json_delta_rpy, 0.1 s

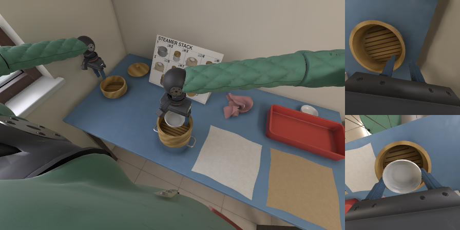R 458 177 207, 0 0 -100, 1 100 0, 89. L 617 761 96, 0 0 -100, 1 100 0, 38. Base. Head 25 55. Camera 127 38 753, 51 24 -82, 42 -91 0

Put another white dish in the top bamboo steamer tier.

{"right": {"position": {"x": -0.1, "y": 0.6, "z": -0.7}, "grip": 0.78}, "left": {"position": {"x": 0.3, "y": 0.3, "z": -0.3}}}
